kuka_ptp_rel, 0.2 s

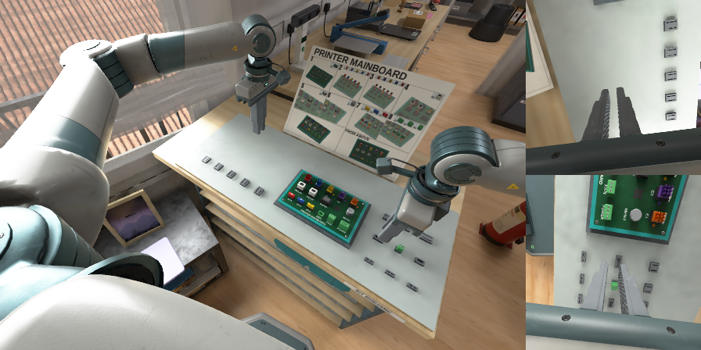R joints 87 35 -94 126 -96 87 10, 467 -123 914, 0 0 -100, 99 -16 0, 19. L joints 85 48 -82 99 -93 95 -49, 624 297 960, 0 0 -100, -99 17 0, 13. Torso joints 701. Base. Camera 124 34 1421, 56 28 -78, 45 -90 0

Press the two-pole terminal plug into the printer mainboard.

R: PTP_REL {A1 -0.47, A2 3.15, A3 -1.00, A4 0.20, A5 -1.04, A6 -0.82, A7 -3.22}
L: PTP_REL {A1 0.04, A2 -0.04, A3 0.01, A4 -0.08, A5 0.03, A6 0.04, A7 -0.04}
